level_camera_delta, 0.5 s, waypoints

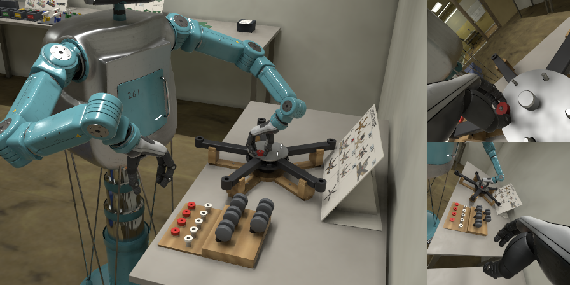R -130 571 908, 0 100 0, 78 0 62, 46, tips 15 16 125, 23 77 125, 6 77 126. L 185 834 1556, 0 100 -1, 96 0 -27, 19, tips 16 -27 124, 24 -62 126, 7 -61 124. Base. Camera 941, 1 46 89, 100 -2 0

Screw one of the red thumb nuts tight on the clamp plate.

R500500500500500500501t500500500i500500500 L503501501500594500486t500499500i500500500m500500500 B500500500
